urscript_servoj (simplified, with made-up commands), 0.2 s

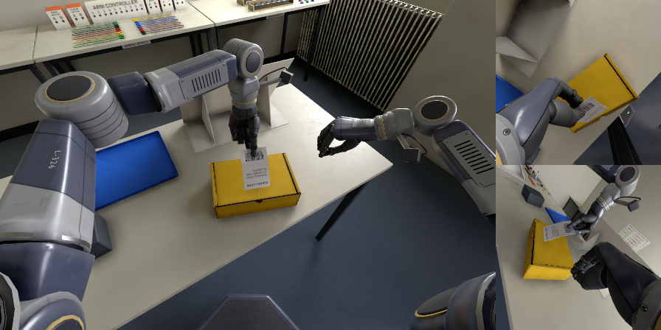R joints 66 70 -77 84 118 -71 -63, 498 -214 1022, 10 33 -94, 28 90 34, 0, tips 15 46 122, 22 51 126, 6 49 125, -12 51 121, -27 53 109. L joints 4 95 -94 54 103 -94 60, 497 -15 1025, -70 -12 -71, -69 -13 71, 0, tips 15 -40 123, 23 -51 125, 6 -49 124, -10 -43 56, -22 -42 51. Torso joints 605. Base. Head 0 52. Camera 110 -2 1460, 62 0 -79, 0 -100 0
right: servoj([1.1546, 1.2224, -1.3411, 1.4693, 2.0616, -1.2363, -1.1070])
right: rq_move(255)
right: set_thumb([0.015, 0.046, 0.122])
right: set_index([0.022, 0.051, 0.126])
right: set_middle([0.006, 0.049, 0.125])
right: set_ring([-0.012, 0.051, 0.121])
right: set_little([-0.027, 0.053, 0.109])
left: servoj([0.0769, 1.6639, -1.6332, 0.9421, 1.8021, -1.6474, 1.0469])
left: rq_move(255)
left: set_thumb([0.015, -0.040, 0.123])
left: set_index([0.023, -0.051, 0.125])
left: set_middle([0.006, -0.049, 0.124])
left: set_ring([-0.010, -0.043, 0.056])
left: set_little([-0.022, -0.042, 0.051])
set_torso([0.605])
set_base([0.000, 0.000, 0.0000])
set_head([0.0016, 0.9010])

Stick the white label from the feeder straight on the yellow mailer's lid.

right: servoj([1.1545, 1.2217, -1.3407, 1.4664, 2.0626, -1.2378, -1.1096])
right: set_thumb([0.020, 0.076, 0.104])
right: set_index([0.019, 0.031, 0.115])
right: set_middle([0.005, 0.040, 0.120])
right: set_ring([-0.012, 0.052, 0.121])
left: servoj([0.0821, 1.6612, -1.6298, 0.9488, 1.7996, -1.6382, 1.0440])
left: set_thumb([0.018, -0.072, 0.106])
left: set_index([0.019, -0.035, 0.117])
left: set_middle([0.004, -0.033, 0.114])
left: set_ring([-0.010, -0.043, 0.055])
left: set_little([-0.021, -0.041, 0.051])
set_base([0.000, 0.000, 0.0001])
set_head([0.0041, 0.8984])
